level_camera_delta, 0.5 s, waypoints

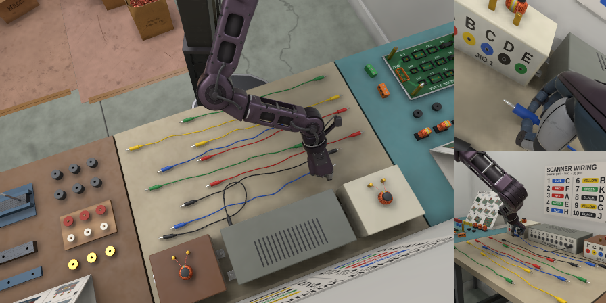R 248 936 293, 19 98 8, 24 3 -97, 2, tips 15 28 90, 15 48 92, 5 37 55, -8 35 49, -18 34 45. Base. Camera 965, -5 93 36, 100 5 0

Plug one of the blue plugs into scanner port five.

R470477500515531492498t500503499i500498499m500500502r500500500l500500500 B500500500
